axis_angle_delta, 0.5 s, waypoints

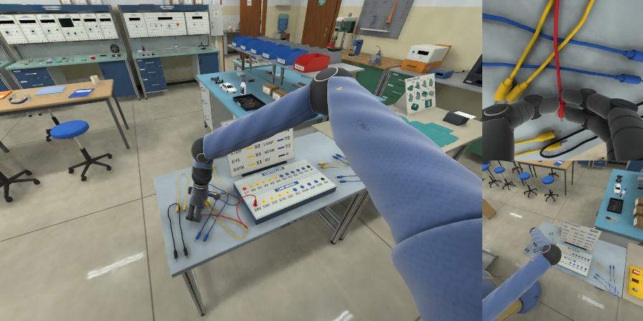R 703 139 6, -5 20 -98, -95 29 11, 4, tips 0 -16 158, 15 7 160, -15 13 160. Base. Head -5 38. Camera 144 -10 752, 78 -7 -62, -9 -100 0

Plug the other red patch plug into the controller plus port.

position: 0.0 0.0 -0.1; rotation: 1.00 0.04 -0.05 0.1; gripper: 1.5; thumb: 0.0 -0.5 0.1; index: 0.0 1.2 0.0; middle: 0.0 0.6 0.0
base: 0.0 0.0 0.0
